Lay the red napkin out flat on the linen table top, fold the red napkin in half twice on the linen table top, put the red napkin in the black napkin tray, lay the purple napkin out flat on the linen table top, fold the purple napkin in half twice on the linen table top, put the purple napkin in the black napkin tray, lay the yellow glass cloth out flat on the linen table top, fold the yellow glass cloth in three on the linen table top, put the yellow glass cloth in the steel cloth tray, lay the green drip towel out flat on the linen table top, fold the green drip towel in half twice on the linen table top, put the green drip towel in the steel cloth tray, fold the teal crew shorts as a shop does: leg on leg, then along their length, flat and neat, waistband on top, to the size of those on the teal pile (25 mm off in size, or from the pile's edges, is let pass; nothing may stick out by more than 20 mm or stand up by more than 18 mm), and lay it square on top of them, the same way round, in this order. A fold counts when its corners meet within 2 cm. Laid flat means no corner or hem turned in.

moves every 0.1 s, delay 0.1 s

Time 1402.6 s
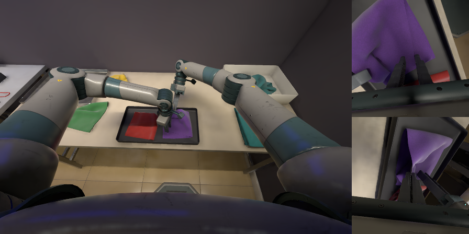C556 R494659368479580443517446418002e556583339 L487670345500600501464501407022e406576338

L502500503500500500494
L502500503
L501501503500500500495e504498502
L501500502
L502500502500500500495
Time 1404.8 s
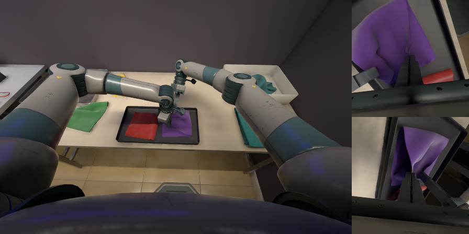C556 R494658368479580443517446418002e557583338 L488667348501600502465502406002e407573339

L496496491505497500500
L496497490505497500500
L496498491
L497499492503498500500
hold
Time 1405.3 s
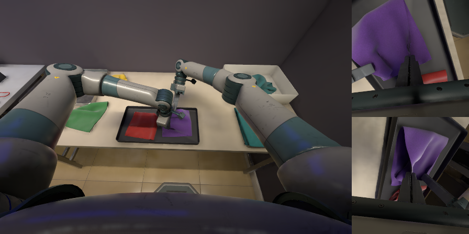C556 R494658368479580443517446418002e557583339 L487665345500600509469509405002e405574338

hold
hold
hold
R500499499501501499500 L500499498502499500500
R499499501502502498500 L499499496504497499500
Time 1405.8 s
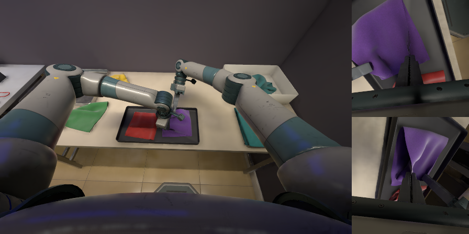C556 R494658368479580443517446418002e557583338 L486665344500599510470510405002e405574338

R498499503503503496500 L498499494506494498500
R496499505504504495500 L497499494508491498500
R495499506505504494500 L496499493510490497500
R495500507505505494500 L496499493511490497500
R496500507505505494500 L495498492511490497500
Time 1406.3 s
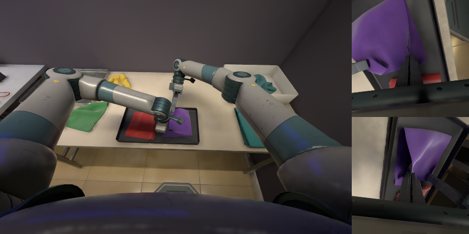C556 R493659370482584448509449414002e556581339 L485665342501598521480520404002e403576337

R496500507505505494500 L496498492510490498500
R497499506505504495500 L496499493509491498500
R498499504504503496500 L497499495507493499500
hold
R500499501 L500499498502498500500
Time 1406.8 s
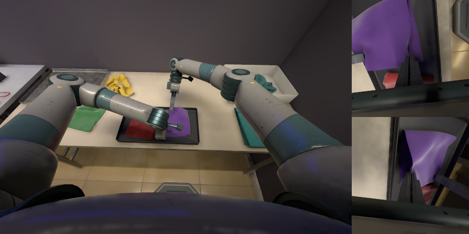C556 R491659373485588455501454411002e554579340 L483665340501594533492533406002e402582335

hold
hold
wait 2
R500499499500499500500
R500501499 L500499498501500500500
R499502499499497499500 L500500497502500500500
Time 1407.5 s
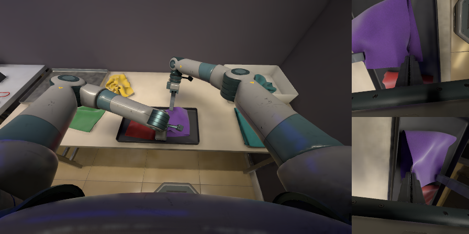C556 R491659374485588455500455411002e554579340 L483665339501594534493534406002e402583335

R498504499499496499500 L500500496503500500500
R498504499499495499500 L500500496503500500500
R499504499499495499500 L500499496503500500500
R499504500499495499500 L500499496503500500500
R499504499498495499500 L500500496503500500500
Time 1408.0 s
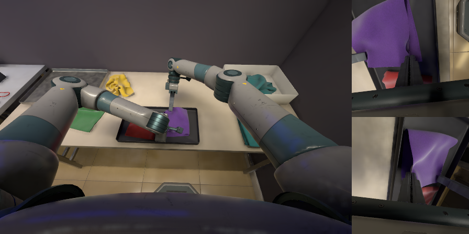C556 R490661374489587453505453412002e547580339 L483665339501593537493537407002e403584334

R499503499 L500500496
R499502498499497499500 L500500496502500500500
hold
hold
hold
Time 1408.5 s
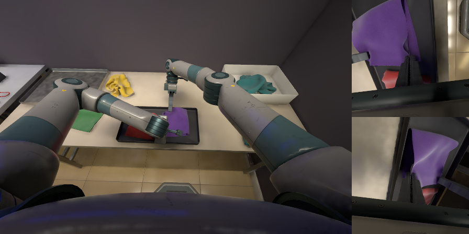C556 R489662374492586450509451413002e537581337 L483665338501591540494540409002e403585334

hold
R502498497500500500514
R501496496500500500516
R501492496
R501489497500500501503
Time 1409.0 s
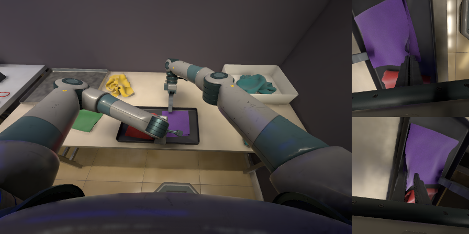C556 R489662374492586450509451413018e537580337 L483665337501591540493540409002e403585334

R501486499
R502484501501500500500
R502482501505500499500
R503481500509501499500
R504480498513502499500
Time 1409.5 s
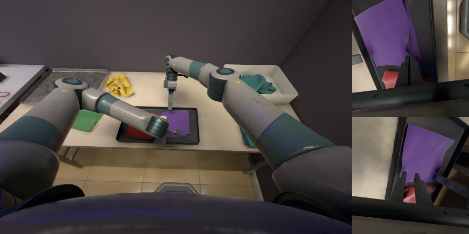C556 R489657375493588453509453412021e541577338 L483665337501591540494540409002e403585334

R505477496516503499504e552475509 L501499499
R505477495516503499500
R504479494513502500497
R503486495509502500500
R502491497
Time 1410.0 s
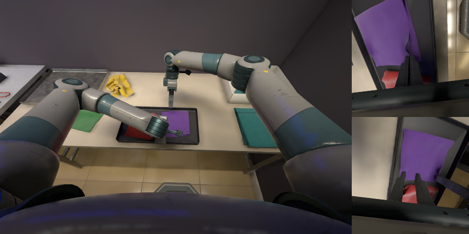C556 R491649374493596472505472404022e561568342 L483666338501591540493540409002e403586334

hold
hold
hold
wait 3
L502502501506498499500
L503504502511497498500
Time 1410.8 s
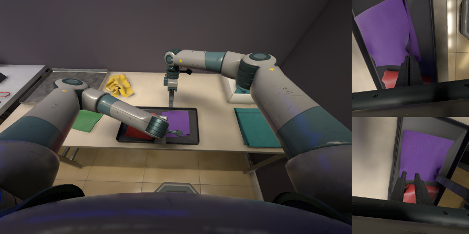C556 R491648374493596475504475403022e565566342 L483666338501591540493540409002e403586334

L503504501511497498500
hold
hold
hold
hold
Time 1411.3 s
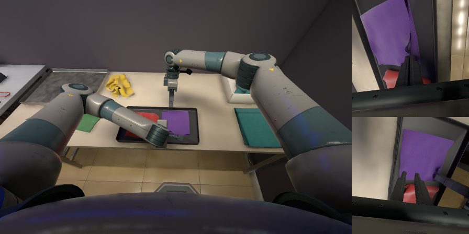C556 R491648374493596474504475403022e565566342 L483667338501587550497550413002e405590333

L500497499497500500515
L500494497494500500522e497488504
L500491491489500500500
L500490483484500501500
L500486481481500501500
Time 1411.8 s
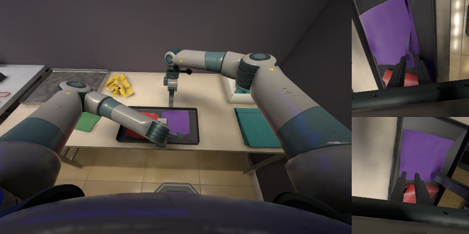C556 R491647374493596474504475403022e565566342 L483666338502589545497545411024e404588334

L500483482480500501500
L500479488482500500500
L500478492485500500503
L501479497489500500500
L501483499492500500500
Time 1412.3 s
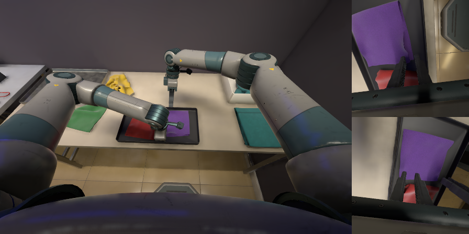C556 R491647374493596474504475403022e565566342 L483659332501598521497521402025e401579335

L501489500495500500495
hold
hold
hold
L501499499
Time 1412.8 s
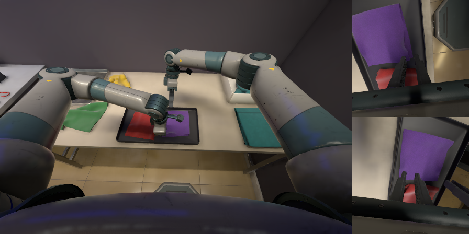C556 R491647373493596474504475403022e565566342 L483655332501599514497514401022e400575336

hold
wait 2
R505496498502496500504 L498495499499497500504
R510492498504493500503 L495491500498494500500
R517487497506488500500 L490485501497490500500
R522484496508484500500 L487481502496487500503
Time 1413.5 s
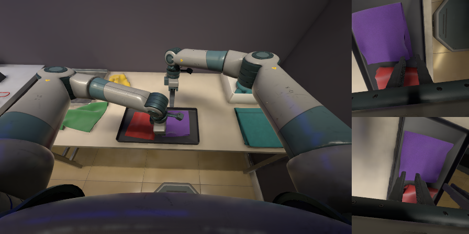C556 R493646373494597477509477403025e566565342 L482653332501599512501512401026e400575336

R525482494509481500500 L484478502496485500500
R527481494510480500503 L484478503495484499503
R527482493510480499500 L483479503495484499500e481484494
R527482493510480499503 L483480504495484499503
R526483493510480499500 L483481505495484499500
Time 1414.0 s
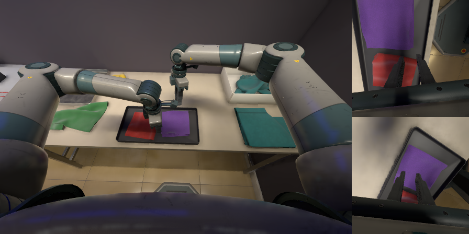C556 R503639372499599489534491407030e578558342 L475645333500600506522506403035e393570334

R526484493509480500500 L483482505495483499500
R525486492507479500500 L483484506496482500500
R524488490504478500500 L482486506497480500500
R524488489502478500500 L482487507499479500500
R523489488500478500506 L481488508500478500505
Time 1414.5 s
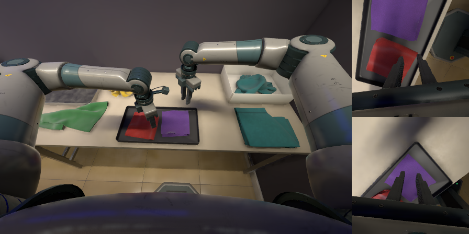C556 R513633369500600500561500421030e591552339 L468638336500600500546500411035e385565330

R523489487499478500500 L480488509500478500500
R523489485499477499500e521491492 L480488510500477500500
R523489485500477499497 L479489510500477500500
R523489485500477500500 L479490510500477501500
R522491484500478500500 L479491510500478501500
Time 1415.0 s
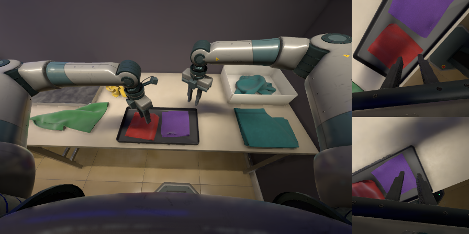C556 R522630364500600501583500444033e601550335 L460635340500600500572500431040e377563325

R522491484499478500500 L480491511500478500503
R522491483499478500500 L479491512500478500500
R522492482499477500503 L478492512500477500497
R522493481500477500500 L478493513500477500500
R521494480500478499500 L479494513500478500500
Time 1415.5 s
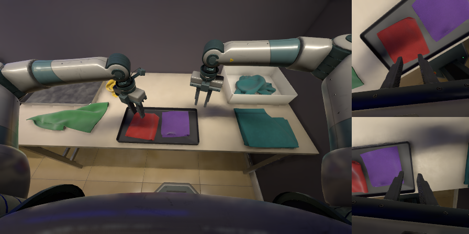C556 R531627357500600500597500474036e611548331 L451632345500600500591500458040e370561320

R518495483500481499500 L481496512500481501500
R514497486500486499500 L485498509500485501500
R508498491500491500500 L490499505
hold
L499499500
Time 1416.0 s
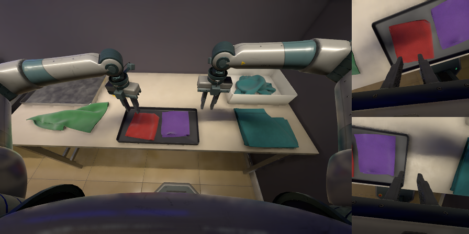C556 R537626352500600501600500496036e618547326 L444631350500600499598500479040e366561317

hold
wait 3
R500500500
hold
hold
hold
